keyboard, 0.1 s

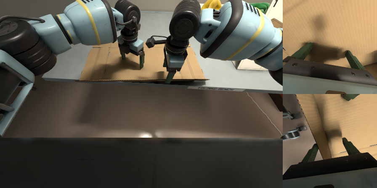R 112 337 304, 0 100 6, -1 -6 100, 80. L -48 372 414, 0 100 1, 81 0 -58, 110. Base. Head 0 60. Camera 387, 0 87 50, 100 0 0

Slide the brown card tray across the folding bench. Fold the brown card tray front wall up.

R> d1 r2 w5
